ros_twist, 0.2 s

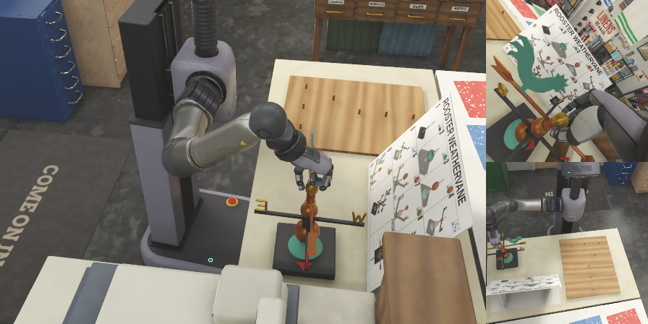R 427 -468 1022, -1 1 -100, 99 17 0, 18, tips 12 17 105, 14 58 106, 5 38 60, -8 35 52. Base. Camera 486 -1252 1799, -19 71 -67, 97 25 -1

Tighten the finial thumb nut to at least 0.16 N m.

twist: {linear: {x: 0.000, y: 0.000, z: 0.000}, angular: {x: 0.00, y: 0.00, z: 0.00}}
gripper: {position: 0.012}
thumb: {thumb_x: -0.049, thumb_y: 0.026, thumb_z: 0.000}
index: {index_x: 0.046, index_y: -0.028, index_z: 0.000}
middle: {middle_x: 0.000, middle_y: 0.000, middle_z: 0.000}
ring: {ring_x: 0.000, ring_y: 0.000, ring_z: 0.000}
cmd_vel: {linear: {x: 0.000, y: 0.000}, angular: {z: 0.00}}
